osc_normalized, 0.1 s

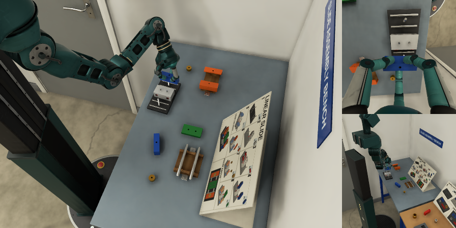R 411 281 117, -1 -1 -100, -60 80 -1, 28, tips 0 -21 151, 18 10 151, -22 13 154. Base. Camera 484 -565 1128, -5 54 -84, 100 0 -6

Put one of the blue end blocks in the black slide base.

[-0.014, 0.034, -0.014, 0.002, 0.000, 0.003, 0.83, 0.000, 0.000, 0.000, 0.000, 0.000, 0.000, 0.000, 0.000, 0.000, 0.000, 0.000, 0.000]
